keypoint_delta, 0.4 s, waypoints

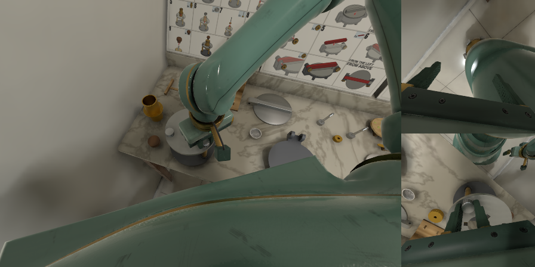R 12 389 167, 0 100 0, -85 0 -53, 24. L -240 883 -72, 0 100 0, 97 0 26, 110. Base. Head -15 64. Camera 1351, 0 90 44, 100 0 0

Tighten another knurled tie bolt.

R500500500490501500510501500 L500500500 B500500500 E500500
